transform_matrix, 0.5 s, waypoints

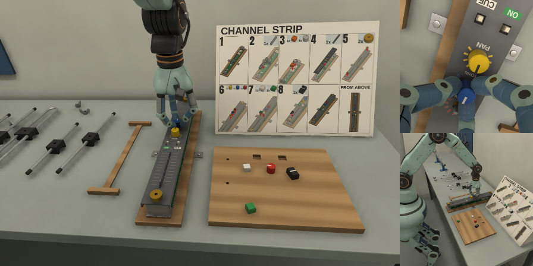R 485 57 62, 0 0 -100, -13 99 0, 13, tips 0 -14 146, 12 7 146, -13 8 146. Base. Camera -7 -226 404, 76 34 -56, 38 -92 -5
matrix: -0.991 -0.131 -0.004 0.485 -0.131 0.991 -0.002 0.057 0.004 -0.001 -1.000 0.062; gripper: 0.013; thumb: 0.000 -0.014 0.146; index: 0.012 0.007 0.146; middle: -0.013 0.008 0.146
base: 0.000 0.000 0.000

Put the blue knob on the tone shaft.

matrix: -0.999 -0.042 -0.004 0.487 -0.042 0.999 -0.001 0.058 0.004 -0.001 -1.000 0.063; gripper: 0.023; thumb: 0.000 -0.019 0.146; index: 0.015 0.010 0.146; middle: -0.017 0.010 0.146
